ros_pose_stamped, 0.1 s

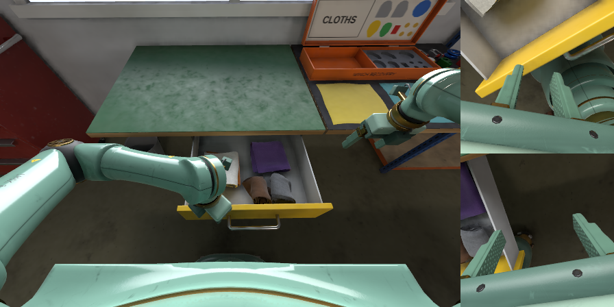R 465 -401 872, 14 0 -99, 0 -100 0, 90. L 294 52 800, 1 0 -100, -68 -73 -1, 37. Base. Head 0 57. Camera 170 0 1280, 54 0 -84, 0 -100 0
right_pose: {position: {x: 0.4654, y: -0.4008, z: 0.8721}, orientation: {x: -0.997, y: -0.001, z: -0.071, w: 0.002}}
right_gripper: {position: 0.0903}
left_pose: {position: {x: 0.2943, y: 0.0519, z: 0.7998}, orientation: {x: -0.930, y: 0.368, z: -0.005, w: 0.002}}
left_gripper: {position: 0.0367}
base: {forward: 0.0000, left: 0.0000, turn_left: 0.000}
head: {pan: 0.001, tilt: 0.999}

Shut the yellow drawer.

right_pose: {position: {x: 0.4653, y: -0.4010, z: 0.8718}, orientation: {x: -0.998, y: -0.001, z: -0.071, w: 0.002}}
left_pose: {position: {x: 0.2798, y: 0.0607, z: 0.7984}, orientation: {x: -0.909, y: 0.416, z: 0.001, w: 0.004}}
left_gripper: {position: 0.0337}
base: {forward: -0.0002, left: -0.0002, turn_left: 0.000}
head: {pan: 0.004, tilt: 0.997}
